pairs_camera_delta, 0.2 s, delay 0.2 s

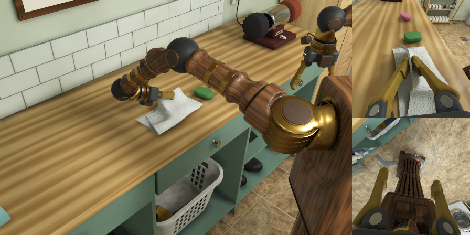R 423 -102 1035, -1 79 61, 100 1 0, 100. L -25 -82 1226, 73 4 69, 67 19 -72, 3. Camera 1626, 1 -79 -61

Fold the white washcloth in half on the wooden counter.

R: position x=+0 y=+0 z=+0 | L: position x=+1 y=+1 z=+33 rotation rx=-3.7 ry=+1.8 rz=-3.1 grip=-2
